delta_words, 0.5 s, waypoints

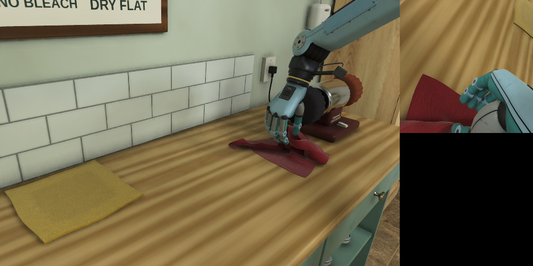R 258 326 774, 23 96 17, -78 28 -56, 32, tips 15 23 124, 21 70 125, 4 70 126, -13 70 121, -28 73 109. Camera 1285, 1 39 92, 100 -3 0

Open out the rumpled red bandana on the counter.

R right 30 down 25 near 50 tipnear 10 tipleft 14 close 1t500500500i499500501m500500499r500500501l500500500
